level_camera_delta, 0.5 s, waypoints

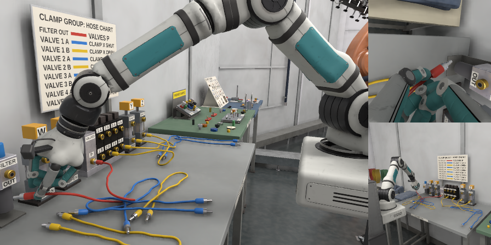R -309 276 557, -48 87 -3, -32 -15 93, 14, tips 0 -11 148, -20 7 93, 16 22 147, -5 6 148, 12 4 124. Base. Camera 393, 0 22 98, 100 -1 0

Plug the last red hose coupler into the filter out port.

R493490515500532500486t500506497i500500501m500500500r504493496l500500500 B500500500
